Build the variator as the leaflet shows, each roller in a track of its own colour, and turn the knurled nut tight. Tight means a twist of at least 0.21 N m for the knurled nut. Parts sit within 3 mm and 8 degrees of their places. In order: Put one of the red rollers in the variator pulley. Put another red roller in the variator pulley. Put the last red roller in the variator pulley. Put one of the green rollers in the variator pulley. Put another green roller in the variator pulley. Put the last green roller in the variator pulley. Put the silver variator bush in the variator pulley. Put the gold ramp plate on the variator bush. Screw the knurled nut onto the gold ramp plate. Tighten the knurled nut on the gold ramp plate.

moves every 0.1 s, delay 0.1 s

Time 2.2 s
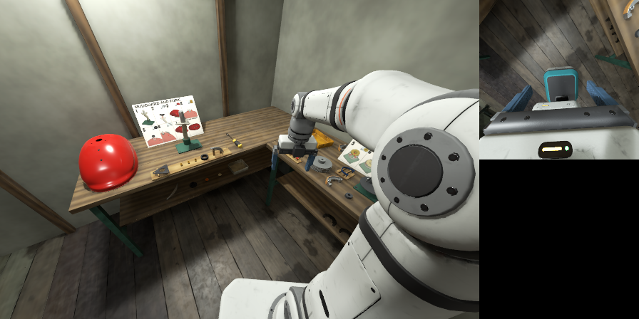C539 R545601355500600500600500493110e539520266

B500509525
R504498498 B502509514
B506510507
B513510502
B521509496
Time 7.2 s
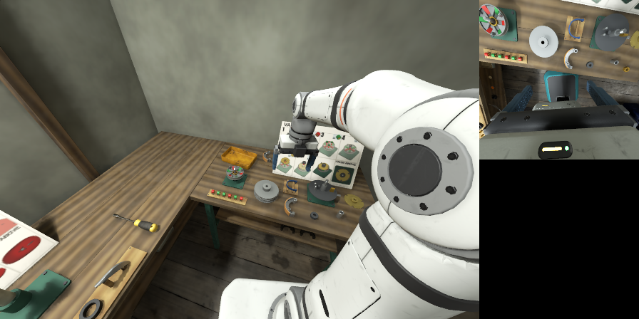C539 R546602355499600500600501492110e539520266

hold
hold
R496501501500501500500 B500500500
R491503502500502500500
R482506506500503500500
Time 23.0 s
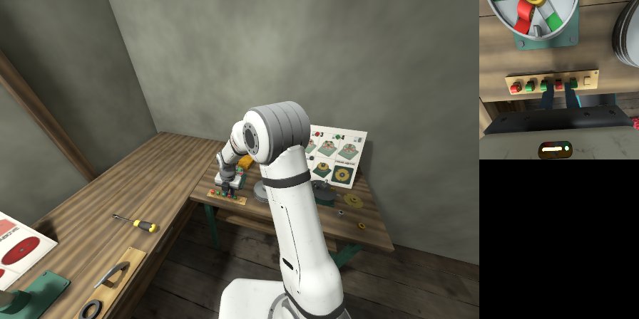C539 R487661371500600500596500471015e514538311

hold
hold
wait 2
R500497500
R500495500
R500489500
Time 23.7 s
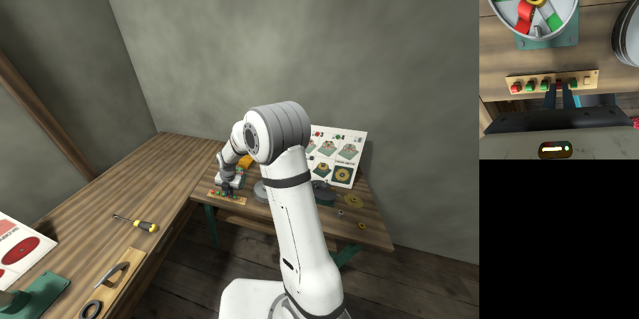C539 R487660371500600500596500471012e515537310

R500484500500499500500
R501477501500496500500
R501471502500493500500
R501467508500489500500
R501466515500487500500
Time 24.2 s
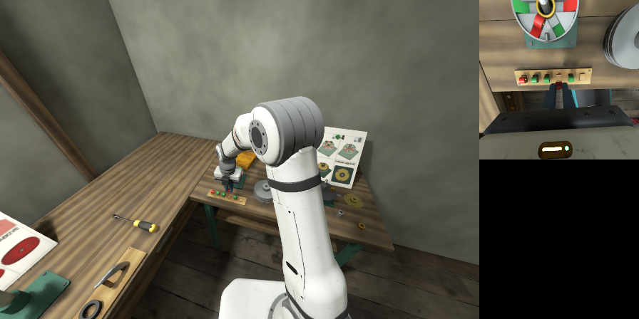C539 R487648373500600501598501480012e518534305

R502471524499487500500
R503476531500487500500
R505484535500487500500
R506490536500486500500
R505494538500486500500
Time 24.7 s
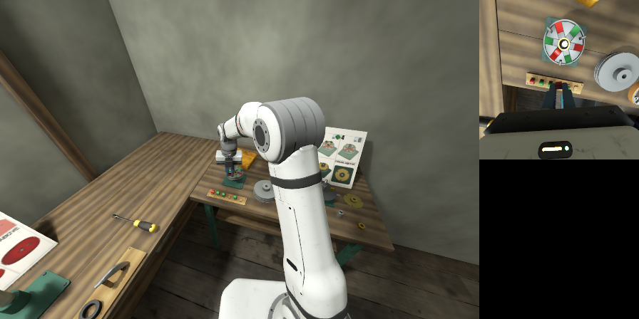C539 R489637388499600500600501504012e519537311

R504496538500487500500
R504498539501489499500
R505502538501492500500
R504511529500495500500
R504519518
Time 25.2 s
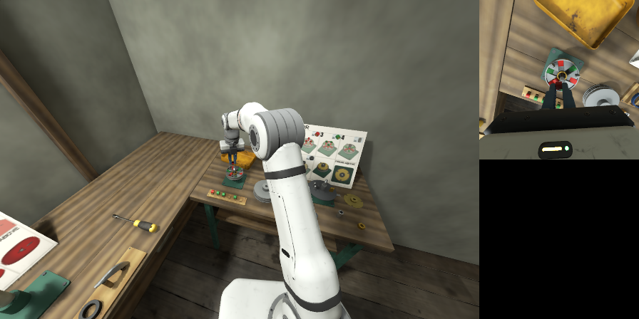C539 R492638407499600499598501522012e518547324

R501521507
R500518502
R499514499501500500500
R499512499
R499509500
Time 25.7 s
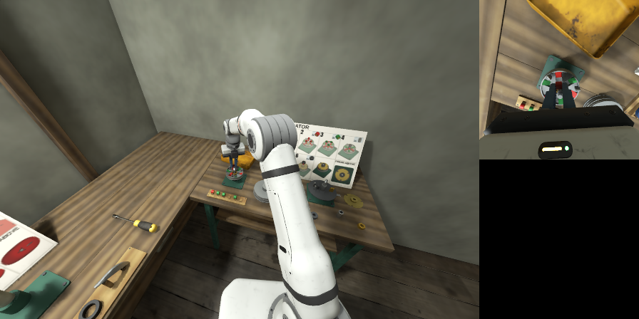C539 R492647409500600500598500522012e517551327

R500507500
R500505501
R500503500
R500502500
hold
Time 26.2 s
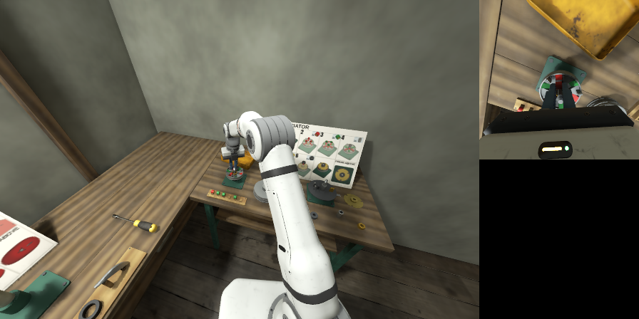C539 R492649409500600500598500522012e517552328

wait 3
R501500500
R501501501
R501502501
R500503500
R500503499
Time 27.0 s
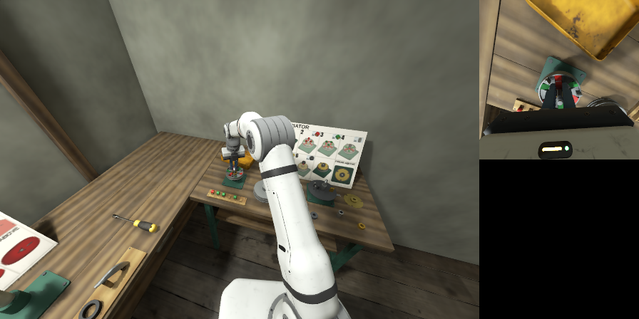C539 R492650409500600500598500522012e517552329

R500504499
R500504500
R500504499
R500503499
hold
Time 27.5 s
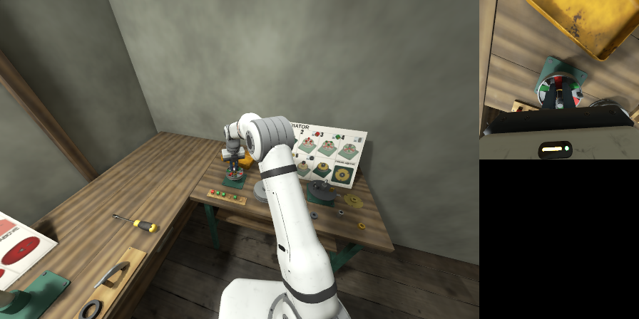C539 R492652409500600500598500522012e517553329

R500501500
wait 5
R500501500500500500514
R500501500500500500505
hold
hold
hold
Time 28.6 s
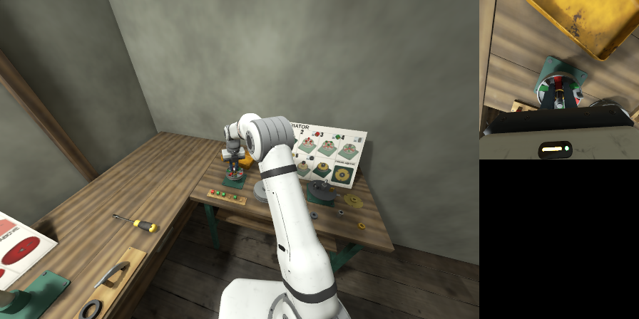C539 R492652409500600500598500522016e517553329

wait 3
R499498500
R499494500500500500504
R500488500
R500482500
R500476500
R499472498500501500500
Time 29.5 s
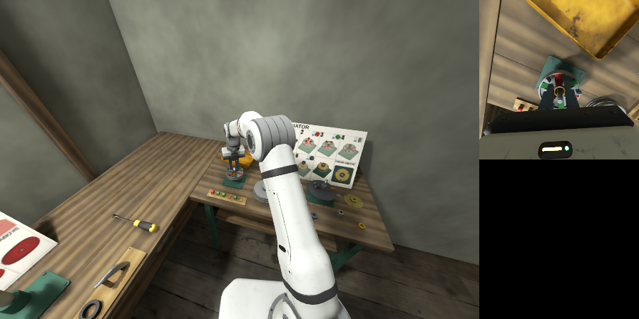C539 R492647409500600500598500522020e517550327

R492475489500504500500
R483483479500508500500
R475493471500511500500
R472500468500513500500
R470505468500515500500
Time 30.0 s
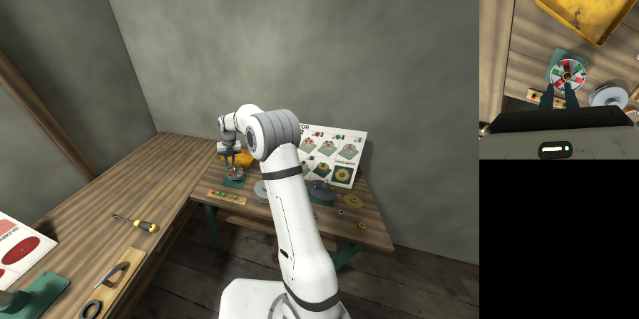C539 R485638400500600500600500510020e514544319

R470506470500515500500
R471506470500515501500
R473508470500514501500
R477515474500514500500
R482523479499513500500
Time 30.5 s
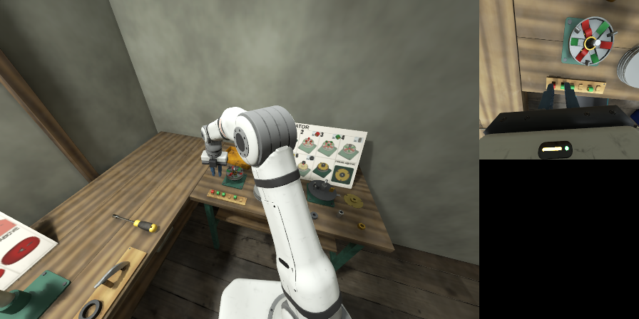C539 R470642384500600501599501484020e508540312

R489529487499510500500
R495530493500506501500
R499526497
R500521499
R500515500500500500500
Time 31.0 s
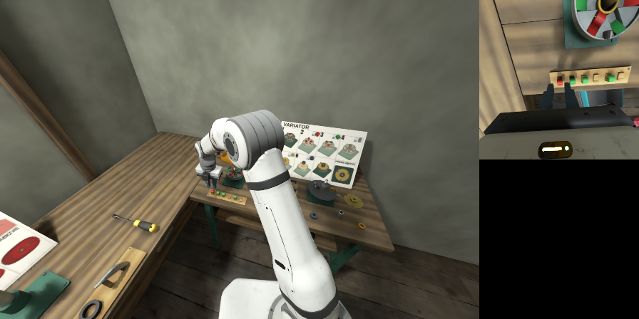C539 R465656379499600501596501471020e505544314

R501512500
R501508500
R501506500
R500504500
hold
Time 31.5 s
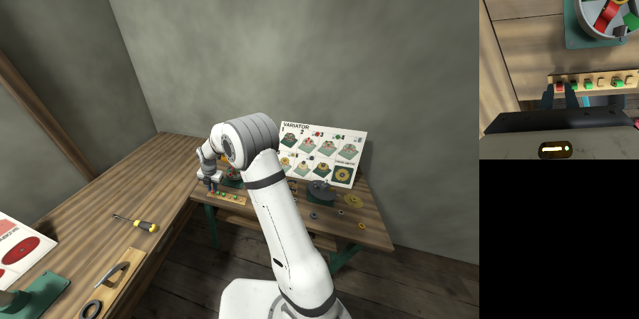C539 R466661379499600501596501471020e504546316

hold
hold
hold
R500500500500500500479
hold
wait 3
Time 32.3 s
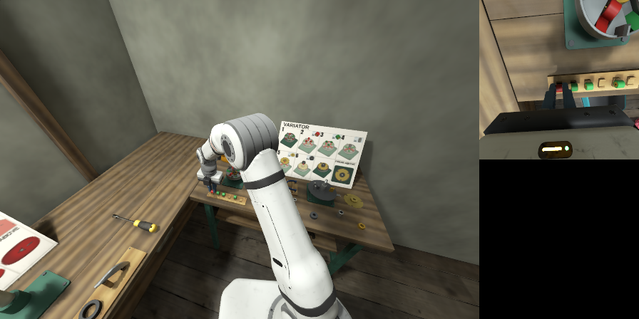C539 R466661379499600501596501471012e504546316

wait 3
R500498500
R500497500
R500496500
R500495500
R500493500500499500500
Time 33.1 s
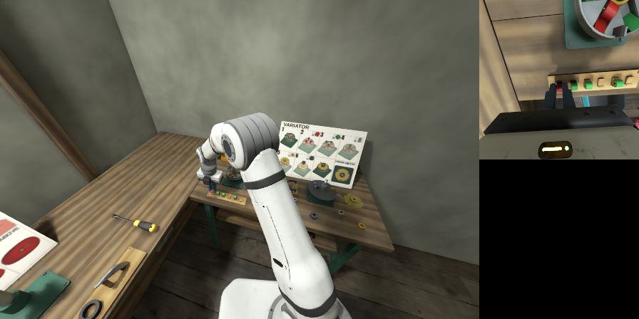C539 R466660379499600501596501471012e504545316

R500491500500497500500
R500488500500495500500
R500486500500492500500
R500484500500489500500
R500484501500486500500
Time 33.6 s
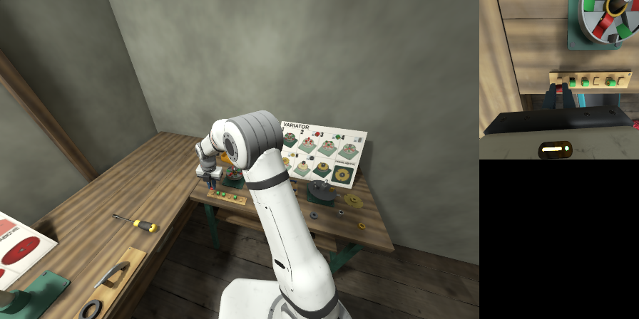C539 R466654380499600501598501482012e505543313

R501482502500484500500
R503480503500483500500
R506479504500482499500
R509480505500482499500
R511482508499482500500
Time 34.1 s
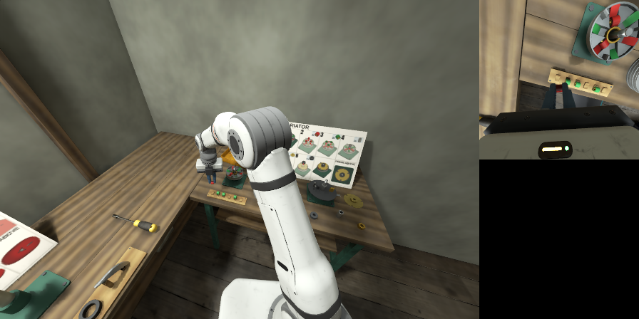C539 R468644381500600500599500513012e508540311

R513484510499482500500
R515488512500482500500
R517489512500482500500
R518491513500482500500
R518494514500483499500
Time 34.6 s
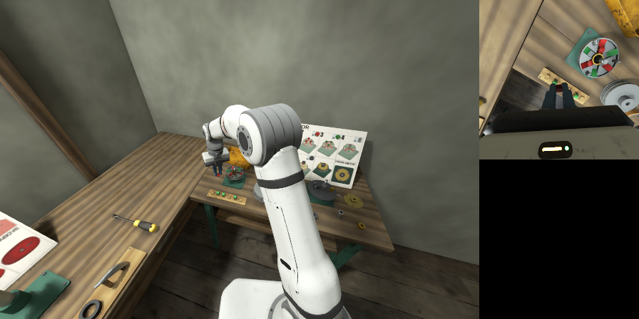C539 R476637387499600500590501544012e513539312

R518496514500482499500
R518497514500482500500
R519498513500482500500
R519498513501483500500
R518498514501482500500
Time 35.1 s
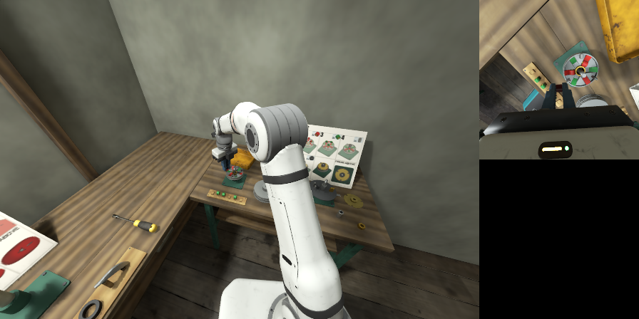C539 R486636394500600500571500570012e516540315

R518498514500482500500
R518499514500482499500
R519499513500483499500
R518501511500484500500
R516504510500485500500
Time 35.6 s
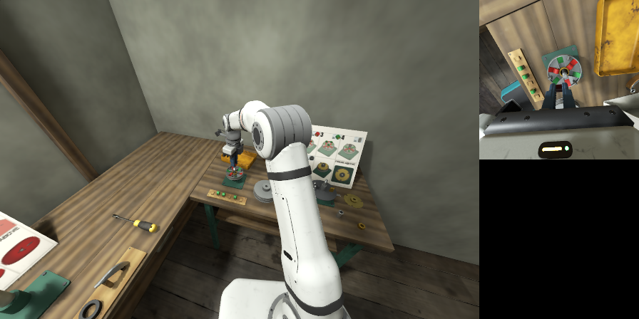C539 R495636401500600499546500589012e520542319

R511509507500487500500
R506513504500490500500
R502515502500493500500
R500514501500496500500
R500512500
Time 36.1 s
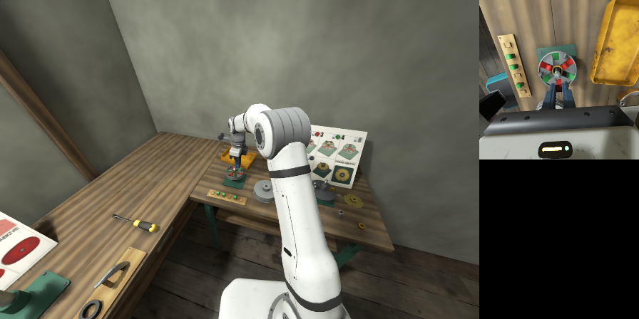C539 R499642403500600499531501595012e521545322

R500511500
R501509500
R501507499
R500505499
R499505499
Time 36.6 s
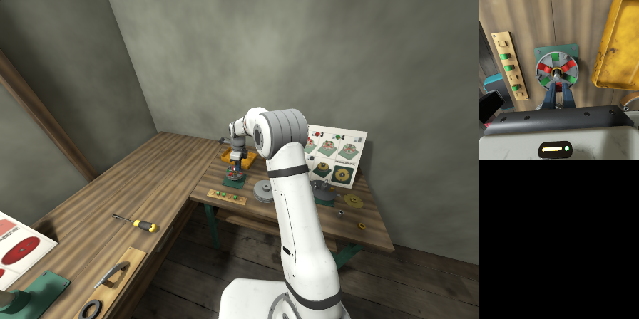C539 R499646403500600499531501595012e520546323

R499506500
R500507500
R500505501
R500503501
hold
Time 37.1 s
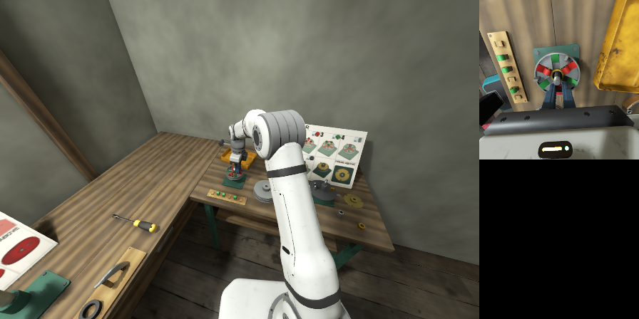C539 R499649404500600499531501595012e520547324

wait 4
R500500499500499500500
R499501498
R498501498
R499501499
R500502500
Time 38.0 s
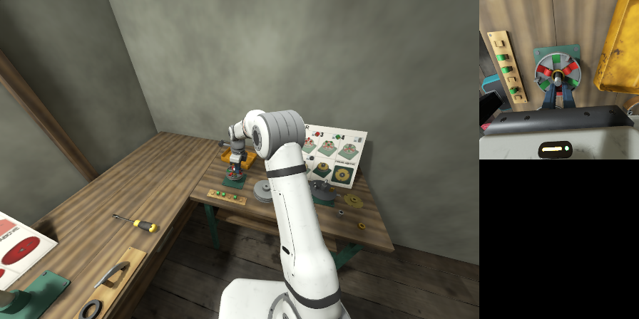C539 R498650403500600499530501595012e520547324

R500503500
R500503500
R501503500
R501503500
R500503500
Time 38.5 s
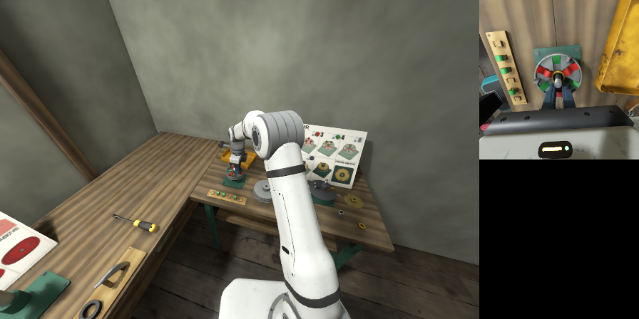C539 R498651403500600499530501595012e520548325

R500502500
R500502500
hold
hold
hold
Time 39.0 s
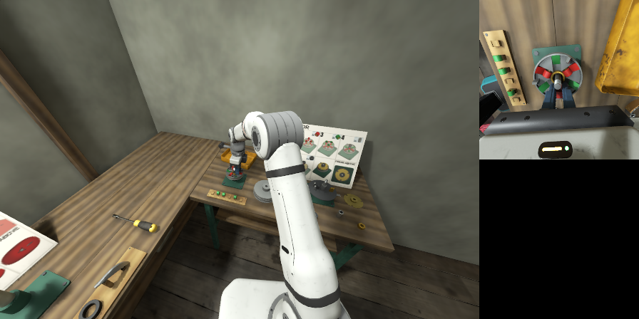C539 R498652403500600499530501595012e519548325

hold
R500500500
hold
hold
R500500500500500500515
R500500500500500500504
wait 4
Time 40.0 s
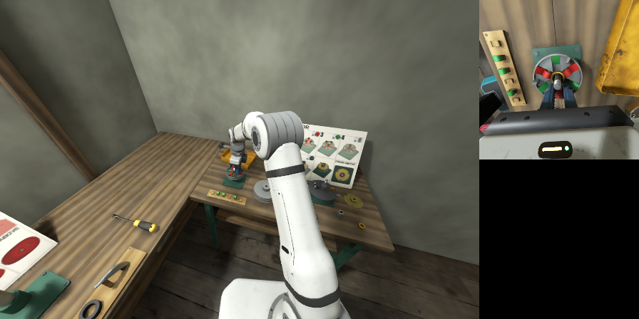C539 R498652403500600499530501595016e519548325

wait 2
R500497500
R500495499
R500490500
R500487500500500500505
R501485500500502500500
R501485499500506500500
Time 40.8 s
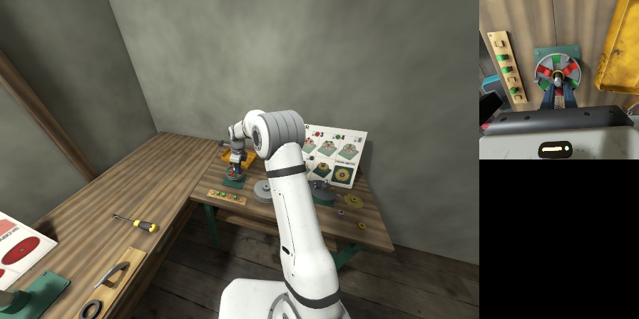C539 R498648403500600499530501595016e520546324

R500484499500511500500
R499484498500516500500
R499484494500519500500
R498486489500520500500
R498492484500520500500
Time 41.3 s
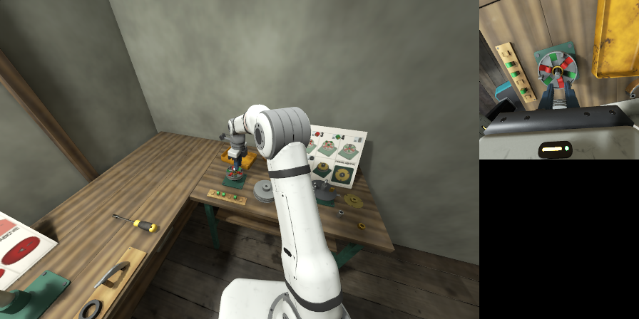C539 R498640401500600499553500585021e521543319

R498499481500520500500
R499502479500520500500
R499502477500519500500
R499502478500519500500
R499502478500520500500
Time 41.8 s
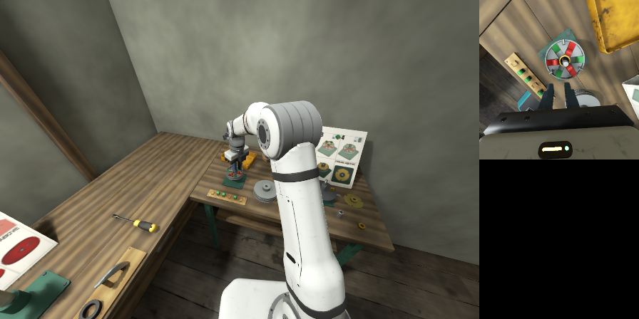C539 R497640391500600500579500561021e521537312

R499503478500520500500
R499504477500520500500
R498505478500520500500
R497506478500520500500
R497508480500519501500
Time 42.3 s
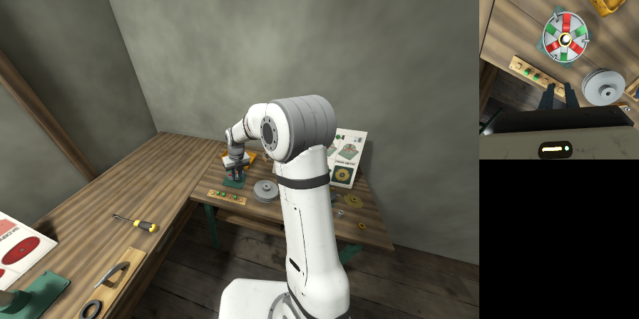C539 R496642380500600500596500529021e522533305

R498511482500519501500
R499514485499520500500
R498516489499520500500
R499517492500520500500
R500516495500519500500
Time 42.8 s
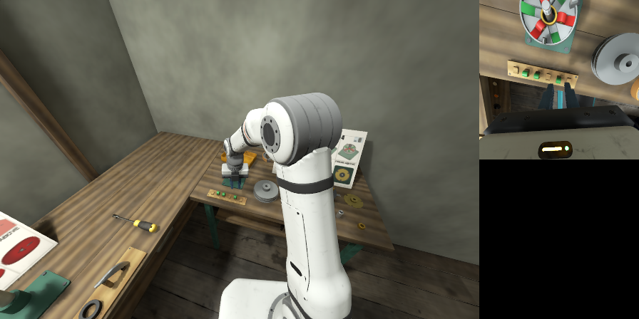C539 R495649372499600500600501494021e521532304

R500515497500516500500
R500515498500513500500
R500513499
R500512499500503500500
R500511500
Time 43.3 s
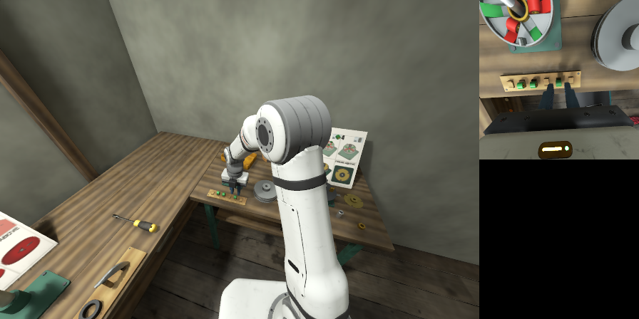C539 R495656371500600500596500472021e519535307

R500511500
R500508500
R499507500
hold
hold
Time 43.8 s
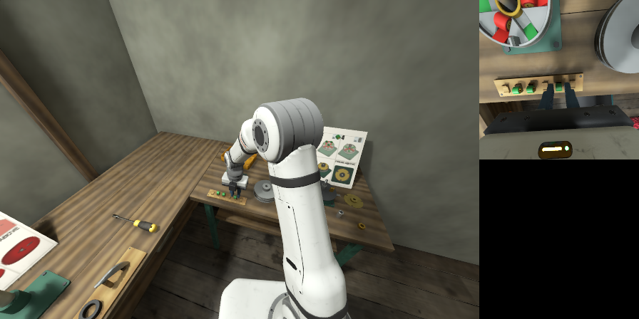C539 R494661370500600500596500471021e518536310

hold
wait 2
R501498501
R501497501500500500479
hold
hold
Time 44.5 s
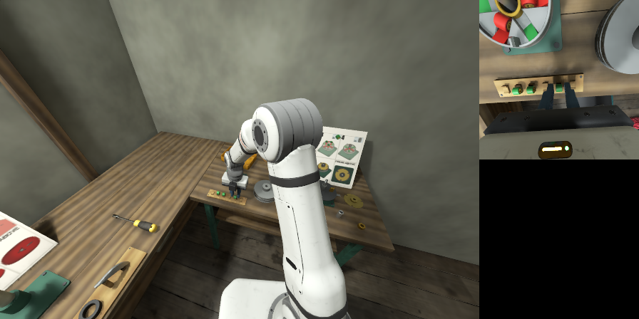C539 R495660371500600500596500471015e519536309

hold
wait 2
R500499500
R500497500
R500495500
R500495500
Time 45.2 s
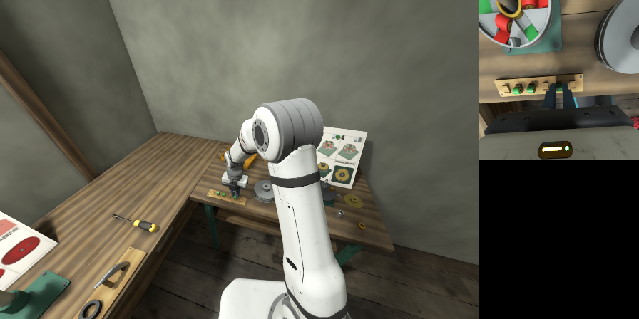C539 R495660371500600500596500471012e519536309

R500497500
hold
hold
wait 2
R500494500
R500488500500499500500
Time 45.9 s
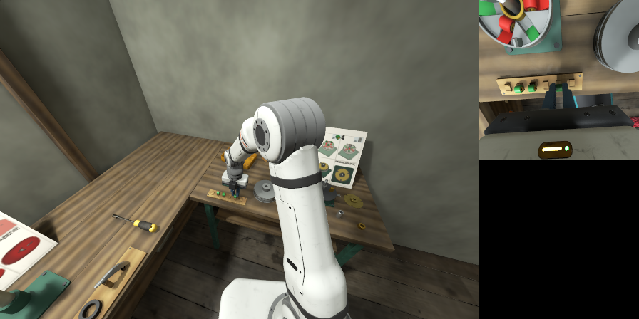C539 R495658371500600500596500471012e519535308

R500482501500496500500
R501478503500492500500
R501473508500489500500
R501470514500488500500
R500473521500488500500
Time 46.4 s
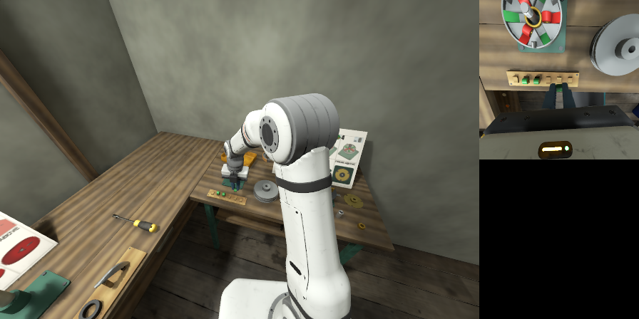C539 R495646374500600500599501485012e521532304

R500479527500487500500
R500486532500487500500
R499492534500488500500
R498495536500488500500
R498497535500488500500
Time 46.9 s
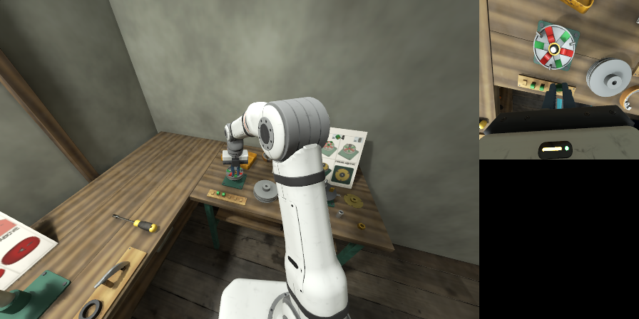C539 R495639390499600500600501508012e521537312

R499504530501488500500
R499512523501490500500
R499516513501494500500
R500516505
R500513500
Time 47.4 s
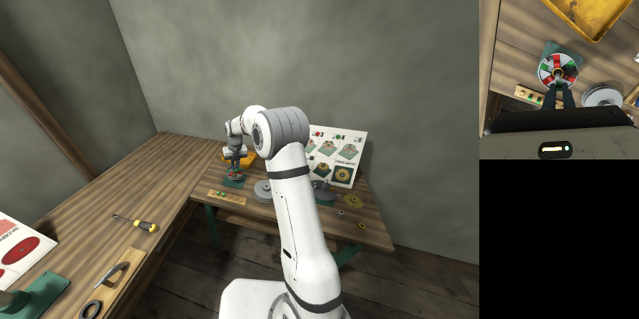C539 R495644400499600500598501522012e519544321

R500510499500500500500
R499508499
R499505499
R500503499
hold
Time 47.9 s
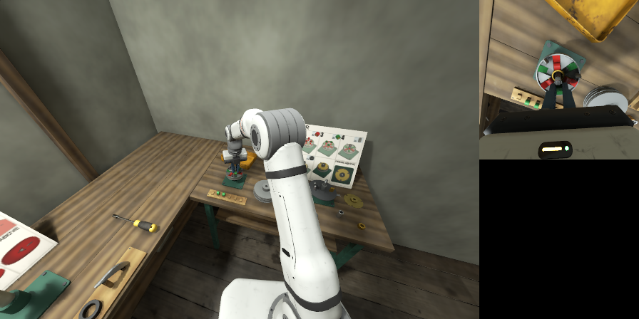C539 R494648400499600500598500522012e519545322

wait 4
R500501500
R500502500
R500503500
R500503499
R500503499
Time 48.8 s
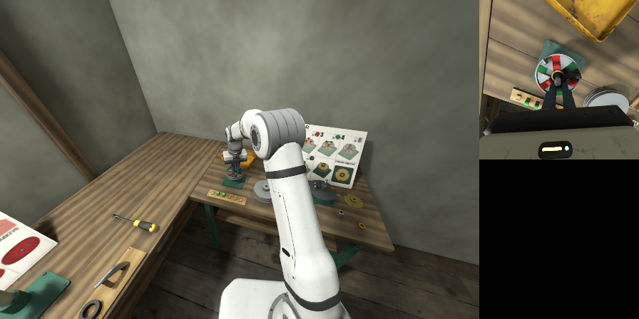C539 R494649400499600500598501522012e519545322

R500503500
hold
R500502500
R500501500
hold
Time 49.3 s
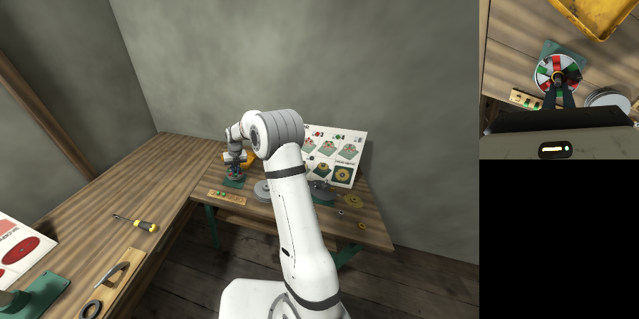C539 R494650400499600500598501522012e518546323

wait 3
R500500500500499500515
R500500500500499500505
R500500500500500500500
hold
hold
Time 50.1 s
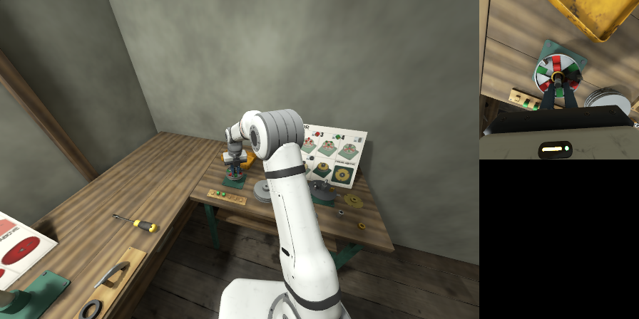C539 R494650400499600500598501522017e518546323

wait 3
R500497500
R500494500500500500504
R500490500
R500486499
R500480498500503500500
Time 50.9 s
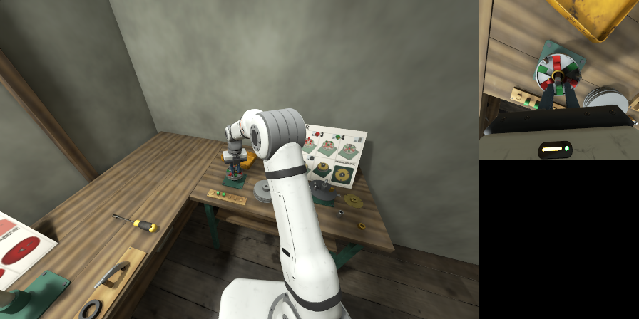C539 R494647400499600500598501522021e519545321

R498477496500506500500
R493482488500509500500
R488490479500511500500
R485497471500512500500
R484502468500513500500
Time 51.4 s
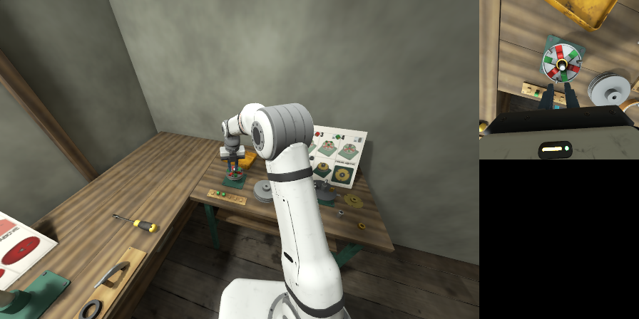C539 R490640392499600501600501506021e518539314

R483506467499513500500
R482508468500512500500
R484513470500512500500
R486519473500512500500
R490525481499512501500
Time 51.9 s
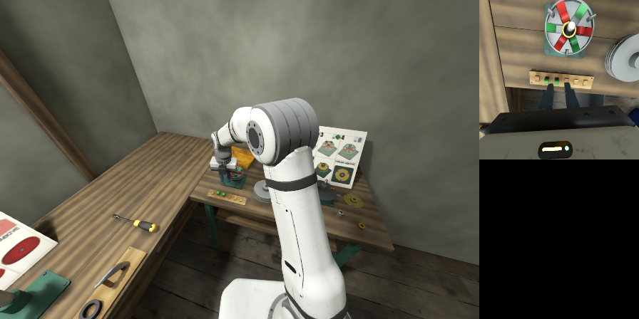C539 R481645376500600501599500484021e515535307

R494527489499511501500
R498525495500508500500
R500521498500505500500
R500516499
R500512500
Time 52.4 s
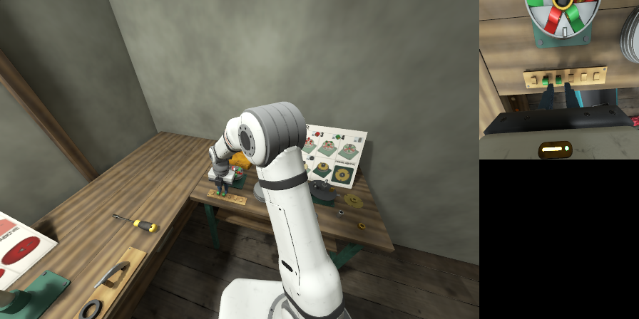C539 R480657373499600500596501471021e512538310

R499509500
R500507500
hold
hold
hold
